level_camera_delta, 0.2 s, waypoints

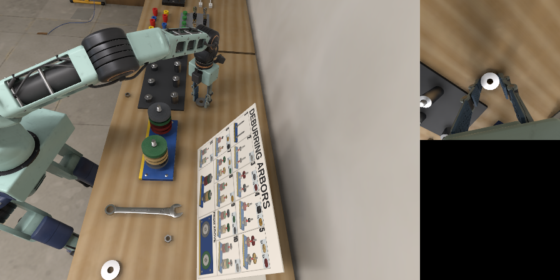R 28 735 692, 0 100 0, 81 0 -58, 47. Base. Camera 758, 7 83 56, 100 -9 0

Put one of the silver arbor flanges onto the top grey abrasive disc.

R497462496500500500489
